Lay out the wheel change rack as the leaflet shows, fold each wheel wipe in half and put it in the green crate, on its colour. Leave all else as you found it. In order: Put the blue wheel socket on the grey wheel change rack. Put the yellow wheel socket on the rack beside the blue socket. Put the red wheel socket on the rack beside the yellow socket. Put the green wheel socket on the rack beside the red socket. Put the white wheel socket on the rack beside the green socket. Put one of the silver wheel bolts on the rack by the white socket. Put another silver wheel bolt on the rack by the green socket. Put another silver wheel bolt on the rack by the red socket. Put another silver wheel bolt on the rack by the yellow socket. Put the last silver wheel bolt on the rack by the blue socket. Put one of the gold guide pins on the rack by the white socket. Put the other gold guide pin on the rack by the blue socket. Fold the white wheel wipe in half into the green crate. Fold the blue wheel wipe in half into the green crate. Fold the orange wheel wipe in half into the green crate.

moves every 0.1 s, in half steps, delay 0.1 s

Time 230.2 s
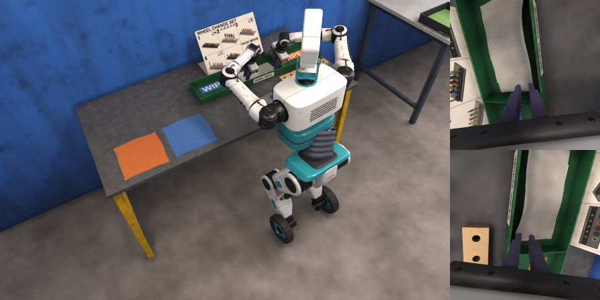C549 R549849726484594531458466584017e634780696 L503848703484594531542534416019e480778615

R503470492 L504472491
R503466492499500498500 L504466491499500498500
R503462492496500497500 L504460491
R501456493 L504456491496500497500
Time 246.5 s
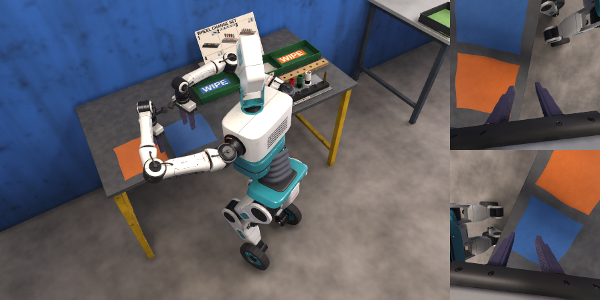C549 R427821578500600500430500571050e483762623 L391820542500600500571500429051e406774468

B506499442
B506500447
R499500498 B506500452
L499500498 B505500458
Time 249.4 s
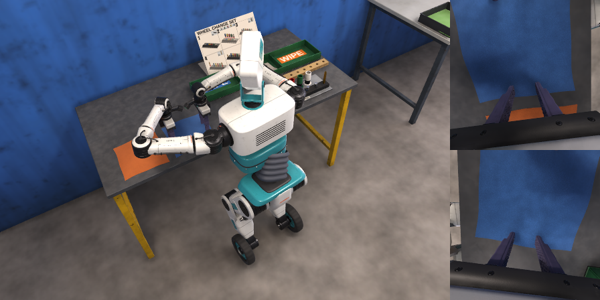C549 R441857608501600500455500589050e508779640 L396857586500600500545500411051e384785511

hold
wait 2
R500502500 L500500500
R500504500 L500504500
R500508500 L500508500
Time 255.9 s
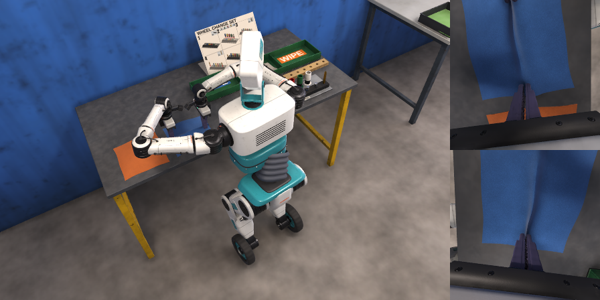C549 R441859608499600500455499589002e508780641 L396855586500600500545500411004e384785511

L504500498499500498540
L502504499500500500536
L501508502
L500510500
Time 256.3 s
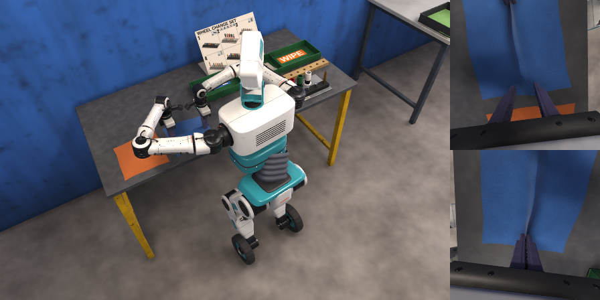C549 R441859608499600500455499589002e508780641 L397854585500600500545500411044e384785511

L500510500
L500510500
hold
hold
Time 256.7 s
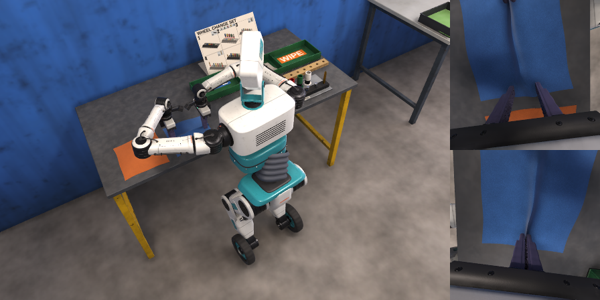C549 R441859608499600500455499589002e508780641 L397857585500600500545500411051e384786511

hold
L500502500
L500506500
L500508500
L500508500
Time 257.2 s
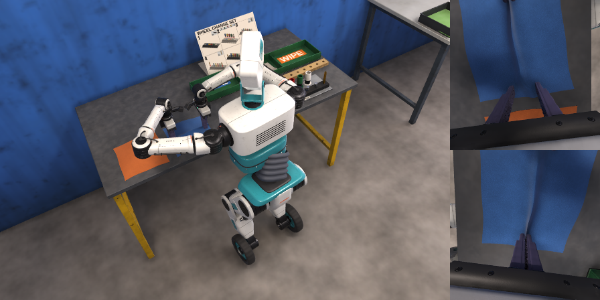C549 R441859608499600500455499589002e508780641 L397857585500600500545500411051e384786511

L500510500
L500510500
L500510500
hold
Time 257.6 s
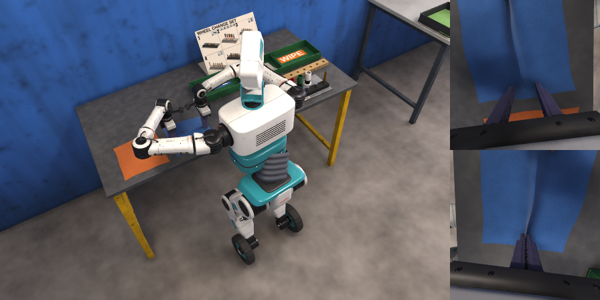C549 R441859608499600501455499589002e508780641 L397859585500600500545500411051e384787511

L500510500500500500494
hold
L500508500
hold
L500508500499500498494
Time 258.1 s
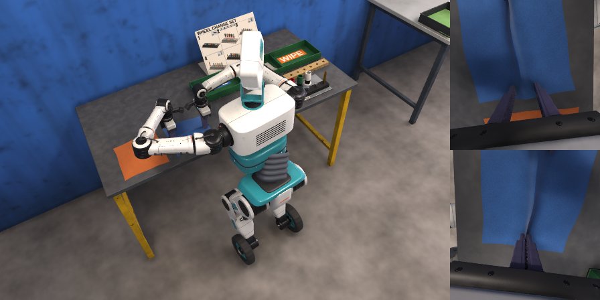C549 R441859608499600500455499589002e508780641 L397859585500600500545500411045e384787511

hold
hold
hold
L500508500500500500495
hold
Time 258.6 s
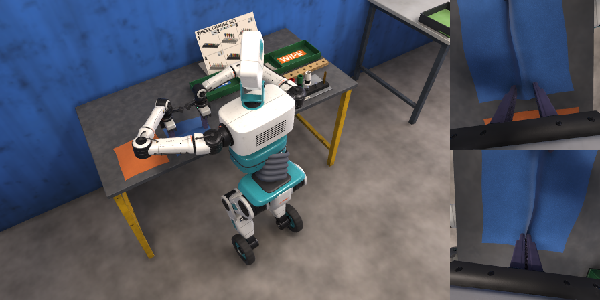C549 R441859608499600501455499589002e508780641 L397859585500600500545500411040e384787512

L501510497
hold
L501508497499500498494
hold
hold
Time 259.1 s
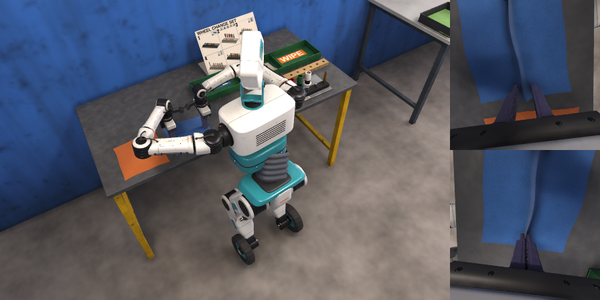C549 R441859608499600500455499589002e508780641 L397859585500600500545500411030e384787512

hold
L499510498500500500495
hold
hold
L499508498
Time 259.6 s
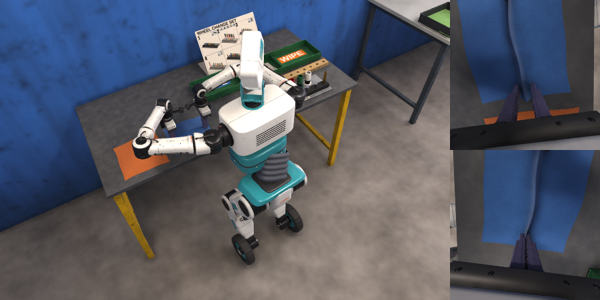C549 R441859608499600500455499589002e508780641 L397859585500600500545500411026e384787511

L499508498499500498494
hold
hold
L499510498
L499510498500500500494
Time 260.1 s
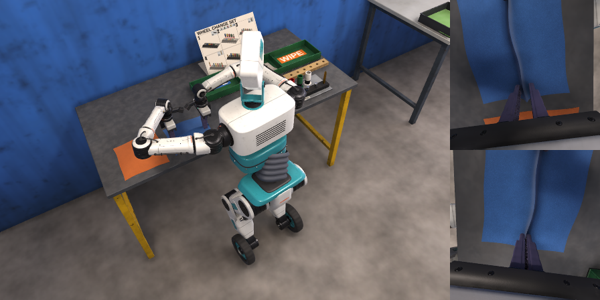C549 R441859608499600500455499589002e508780641 L397859585500600500545500411021e384787511

hold
L499508498
hold
L499508498500500500495
hold
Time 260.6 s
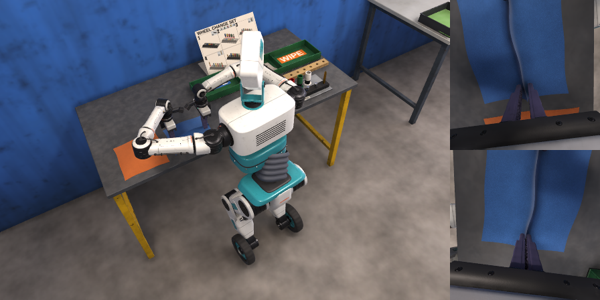C549 R441859608499600500455499589002e508780641 L397859585500600500545500411015e384787511

L500510500
hold
L499508498499500498497
L499508498499500498497
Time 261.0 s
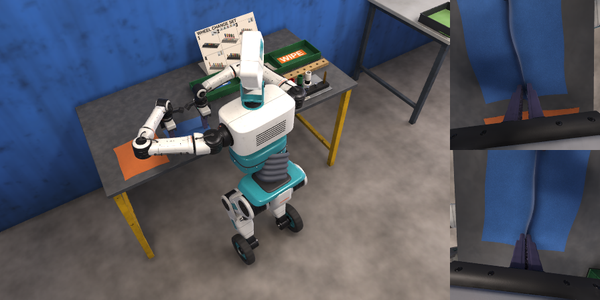C549 R441859608499600501455499589002e508780641 L397859585500600501545500411007e384787511

L499508498500500500497
hold
L501510497
hold
hold
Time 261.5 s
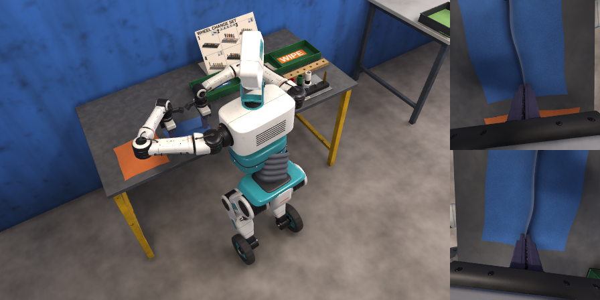C549 R441859608499600500455499589002e508780641 L397859585500600501545501411003e384787511

L501508497
hold
hold
L501510497
hold
hold
hold
L501508497
hold
hold
L501510497
hold
hold
L501508497
hold
hold
L501510497
hold
hold
L501508497
hold
hold
L501510497
hold
hold
L501508497
hold
hold
L501510497
hold
hold
L501508497
hold
hold
L501510497
hold
hold
L501508497
hold
hold
L501510497
hold
L501508497
hold
hold
L501510497
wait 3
R500494500 L501500497
R500484500 L502492499
R498472501 L500478500
R501466502499500498500 L499464503
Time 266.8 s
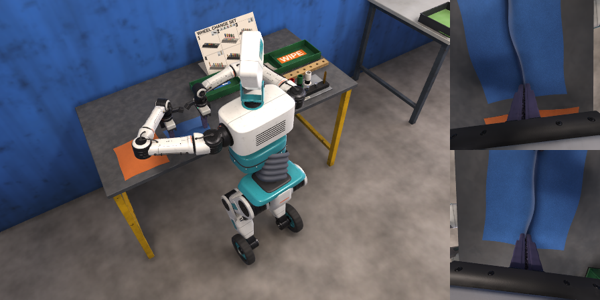C549 R441857608499600500455499589002e508779641 L397858585500600500545500411003e384787511

R500462500 L500460500
R499458498 L500460500497500499500
R499458498 L500460500
R500458500 L498458501
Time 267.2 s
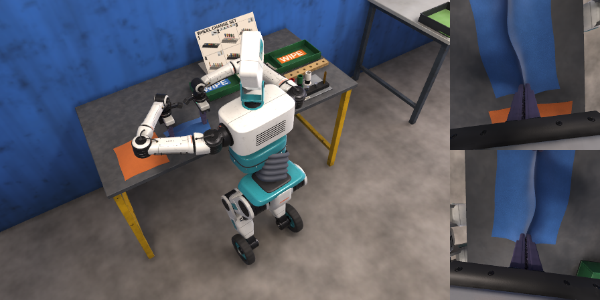C549 R441849608499600500455500589002e509775640 L397850585500600500545500411003e384785512

R500458500 L498458501
R498456501499500498500 L498456501
R498456501 L498456501
R499456503502500499500 L499456503
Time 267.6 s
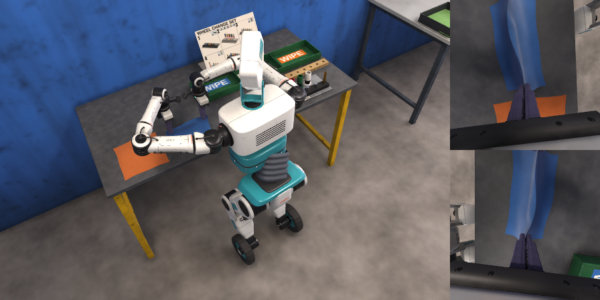C549 R440839608500600500455500589002e509771639 L396840586501600499545499411003e384782512

R499454507 L500454509503500501500
R498452514505500502500 L499452516505500502500
R498450528509500504500 L497452526507500505500e505476513
R498452539512500505500 L496452536511500508500e505474518
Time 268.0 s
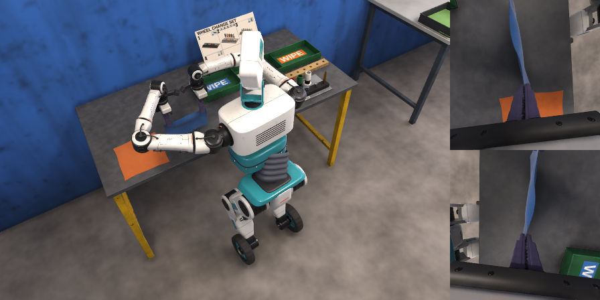C549 R440828610500600502455498589002e510766637 L396830587500600502545501411003e384779514

R498454548514500506500 L495454547515500508500e504478521
R497458555518500509500 L496458558518500509500
R498464562518500509500 L500462565518500509500
R502466566518500509500 L504468570518500509500
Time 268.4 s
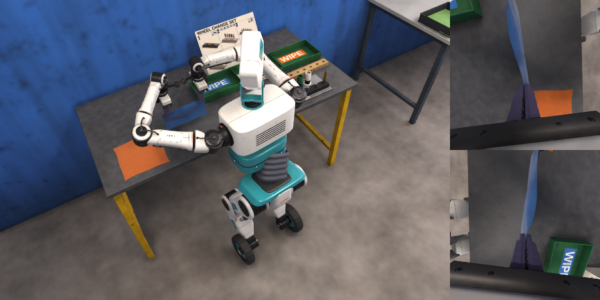C549 R440818620494599512455486588002e514760637 L395819598494599512545513412003e385774519

R510472573517500507500 L508478572515500508500
R517480577514500506500 L514484576514500506500
R520490579512500505500 L522492579513500507500
R524494578510500506500 L526496577512500505500
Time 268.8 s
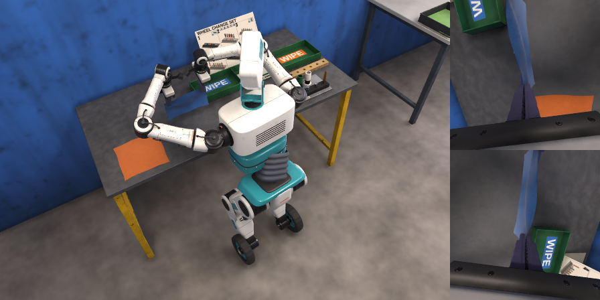C549 R441812636488596524456473586002e521756641 L397814614488597523544526414003e387770529

R527498576509500504500 L527498576511500504500
R528500578509500504500 L528498578509500504500
R532502580509500504500 L528500578509500504500
R534502581508500503500 L529500579509500504500e526488556
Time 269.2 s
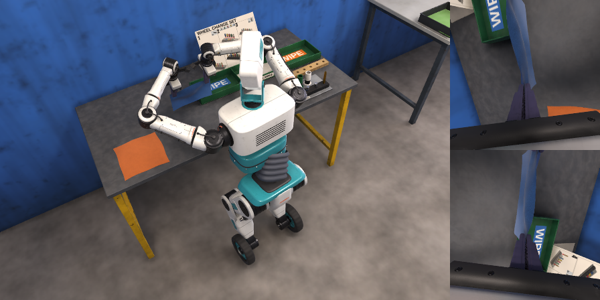C549 R447811654485594531458465584002e531757648 L403813631485594530543533416003e390768542

R533502578508500503500 L529502579509500504500
R530502577509502504500 L529502579510500506500
R530502577509500504500 L528502578509500504500
R530500577509500504500 L528500578511500504500
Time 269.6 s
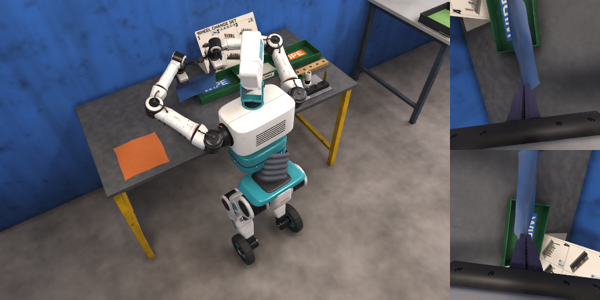C549 R454812671482591537459459582002e541760653 L410813649482592535542540418003e397766556

R527500576509500504500e538506512 L530500577511500504500
R527502576509500504500e534506510 L530500577509500504500
R527498576509500504500 L530500577509500504500
R528496578509500504500 L530502577510500506500
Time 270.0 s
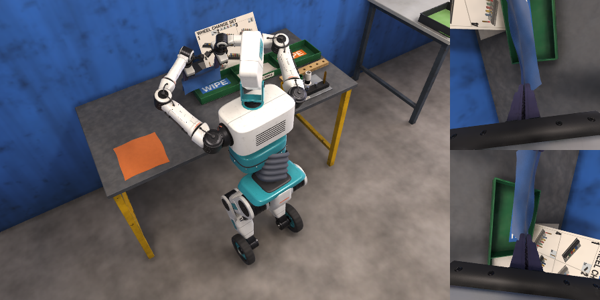C549 R461812688479588542460453579002e549762656 L416813666479589541541546421003e406767568

R528496578509502504500 L530500577510500506500
R530500577509500504500 L528500578509500504500
R529506575509500504500 L524506573509500504500
R527514567508500503500 L522514565509500504500
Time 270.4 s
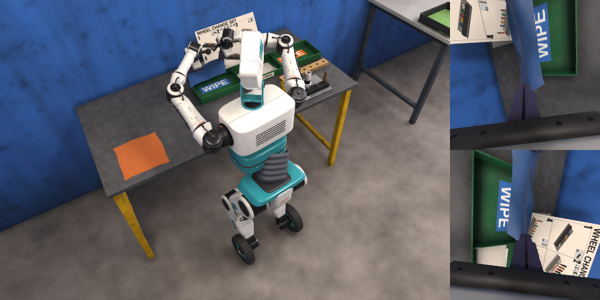C549 R467811706476585547462447576002e556765658 L423814683476586546539552424003e419769581

R517528547505500502500 L515528548508500503500
R508540529504500503500 L508540529
R501544515 L503544514
R500542504 L501542506
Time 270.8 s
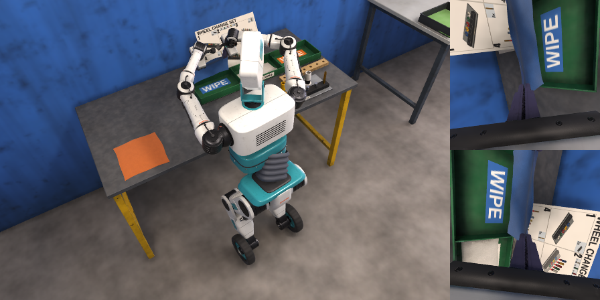C549 R471817717475582551463443574002e559770660 L426820694475583550538556426003e428774588

R499538498 L499538503
R500534500 L500532500501500502500
R500526500 L502524499
R502518499 L500516500
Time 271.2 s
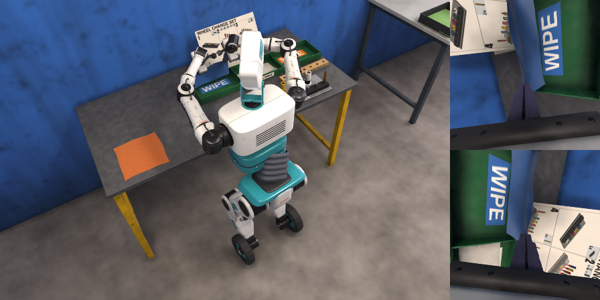C549 R471826718475582551463443573002e560773661 L427828695474583550538556426003e427777588

hold
R500502500
hold
hold
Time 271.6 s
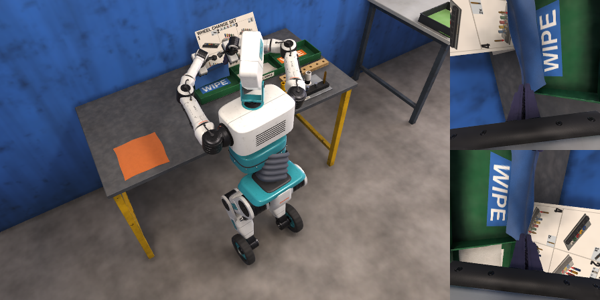C549 R471829717475582551463443573002e560774661 L427830695474583550538556427003e427778588

hold
hold
hold
hold
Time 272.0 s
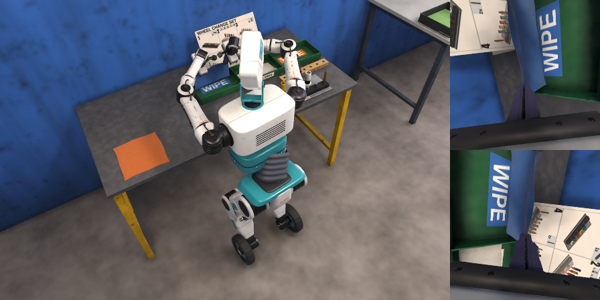C549 R471829717475582551463443573002e560774661 L427830695474583550538556427003e427778588

hold
R498502505 L497500504
R496504511 L496498509502502499500
R493510513 L495502512
R493514513 L495504512503500501500
R499518503 L501510502
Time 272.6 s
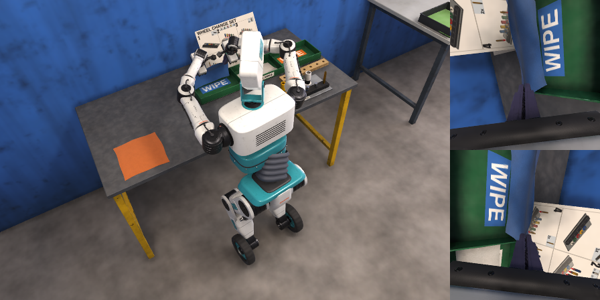C549 R470830719474582551463443574002e559775661 L426830696475582551537557427003e428779589

R504518491 L505516488
R509516482 L508518480498500501500
R511516477e513496500 L509516478497500499500
R513516478497500499500 L511514477496500497500
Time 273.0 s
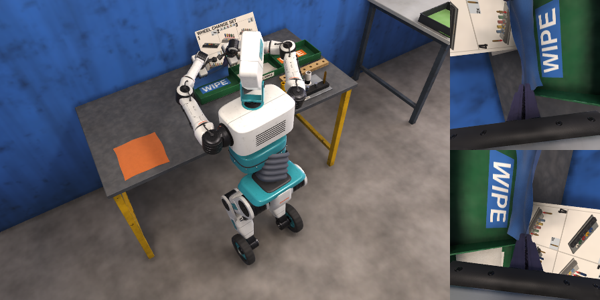C549 R471833718474582551463443573002e560777662 L427834695474582551537557427003e425780588

R511512477495500498500 L512512476496500497500
R511514477 L513514478
R511516478496500497500 L513516478497500499500
R511518478496500497500 L511516478495500498500
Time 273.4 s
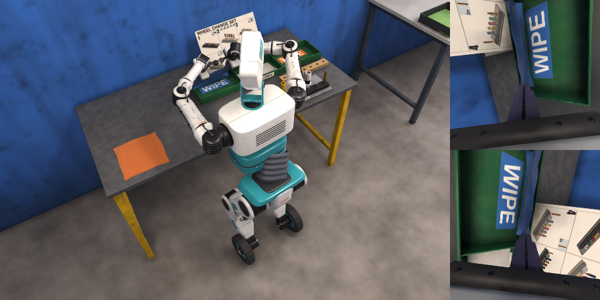C549 R473837713475583549463445575002e563776662 L429837690475583550538555426003e421780585

R509520478496500497500 L510516479495500498500
R510520479496500497500 L510518479496500497500
R511520481495500498500 L510520479496500497500
R511518481495500498500 L511520481495500498500
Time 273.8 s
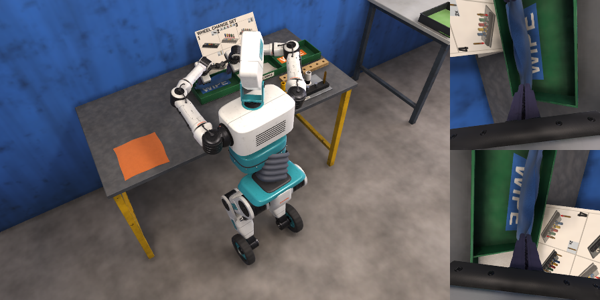C549 R476841708477585547461448576002e565777662 L432840685477585547539553424003e419780584

R511518481496500497500 L509518482495500498500
R511518481496500497500 L508518480494500496500e493498495
R510520479495500498500 L508520480494500496500
R510522479495500498500 L508520480495500498500
